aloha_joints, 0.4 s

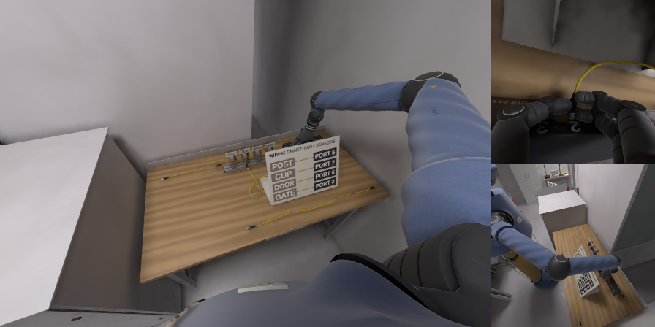R joints 89 51 -121 67 -60 25 9, 812 -553 59, -8 24 -97, -17 95 25, 3, tips 0 -14 158, 15 11 159, -15 13 161. Torso joints 885. Base. Head -15 48. Camera 129 -29 849, 64 -17 -75, -26 -97 0
[1.547, 0.883, -2.104, 1.174, -1.040, 0.439, 0.164, 0.02, 0.000, -0.014, 0.158, 0.015, 0.011, 0.159, -0.015, 0.013, 0.161, 0.885, 0.000, 0.000, 0.000, -0.262, 0.839]

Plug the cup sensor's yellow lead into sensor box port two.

[1.547, 0.883, -2.103, 1.174, -1.042, 0.440, 0.150, 0.00, 0.000, -0.001, 0.150, 0.015, 0.002, 0.154, -0.015, -0.001, 0.153, 0.885, 0.000, 0.000, 0.002, -0.261, 0.839]
